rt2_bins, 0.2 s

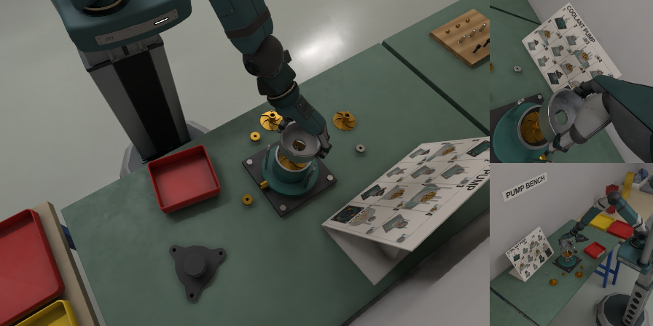R 573 265 206, 1 -3 -100, 88 48 0, 92, tips 15 -8 123, 22 99 125, 4 99 125. Base. Camera 841 -34 837, -39 22 -89, 48 88 0

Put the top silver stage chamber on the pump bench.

0 138 123 128 128 128 124 50 128 128 128 128 128 128 128 128 128 128 128 128
